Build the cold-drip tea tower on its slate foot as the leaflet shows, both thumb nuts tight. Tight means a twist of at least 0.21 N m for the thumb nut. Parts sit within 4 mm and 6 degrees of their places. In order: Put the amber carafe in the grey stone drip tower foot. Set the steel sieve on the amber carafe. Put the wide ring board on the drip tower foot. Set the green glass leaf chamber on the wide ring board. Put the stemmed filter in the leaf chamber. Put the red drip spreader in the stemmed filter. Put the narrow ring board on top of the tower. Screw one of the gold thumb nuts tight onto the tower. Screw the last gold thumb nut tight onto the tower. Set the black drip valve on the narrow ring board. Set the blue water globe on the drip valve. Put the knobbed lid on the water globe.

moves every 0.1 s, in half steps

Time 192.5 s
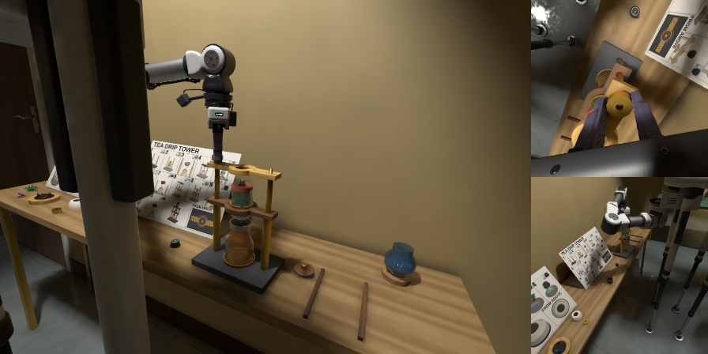C516 R472537407500600500477500597028e385496424

hold
hold
hold
R500500500500500500493
R500500500500500500504
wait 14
R500500500500518500500
R500500500500550500500
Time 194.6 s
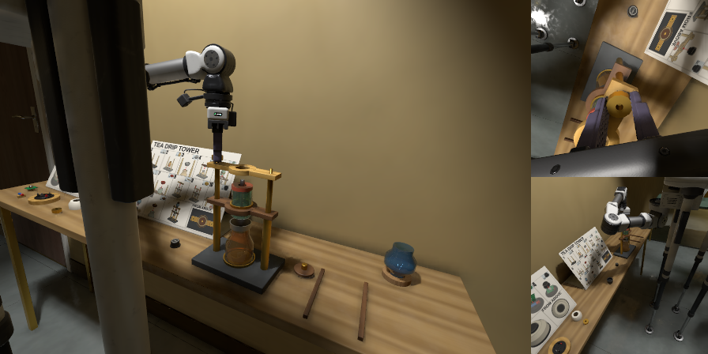C516 R472537407500600500485500599028e385497424

R500500500500574500500
R500500500500582500500
R500500500500582500500
R500500500500584500500
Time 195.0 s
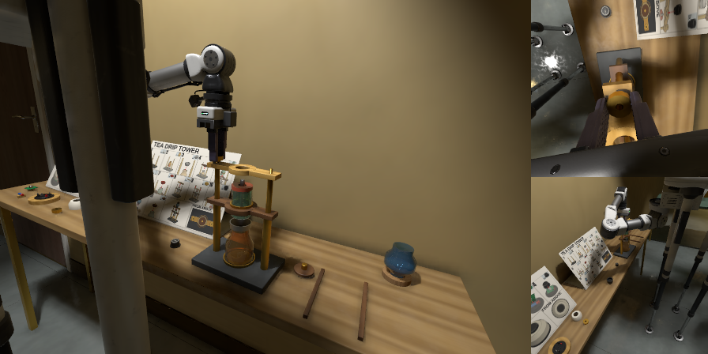C516 R472537407500600500542500591028e388504426

R500500500500584500500
R500500500500584500500
R500500500500584500500
R500500500500584500500
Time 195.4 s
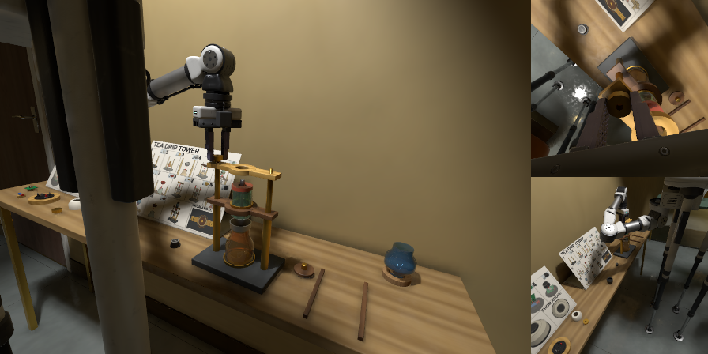C516 R472537407500600500586500551028e391512428

R500500500500584500500
R500500500500584500500
R500500500500582500500
R500500500500582500500
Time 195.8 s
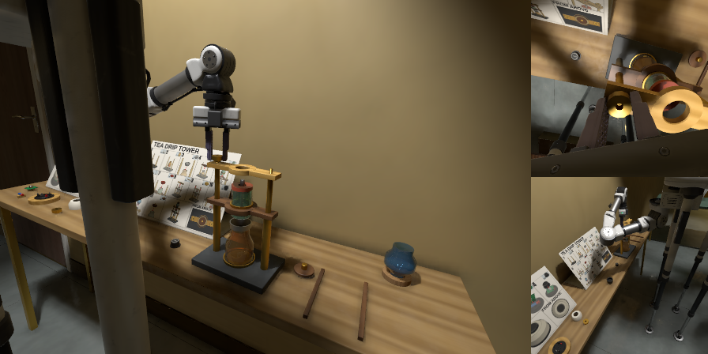C516 R472537407500600500600500494028e394519430

R500500500500584500500
R500500500500584500500
R500500500500584500500
R500500500500584502500
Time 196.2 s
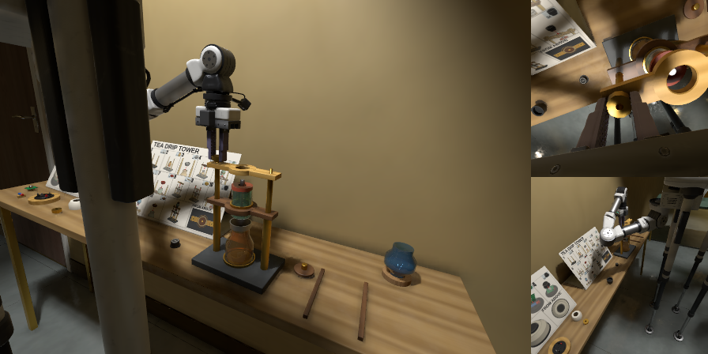C516 R472537407500600500579500439028e395521430

R500500500500584502500
R500500500500584500500
R500500500500584500500
R500500500500566500500
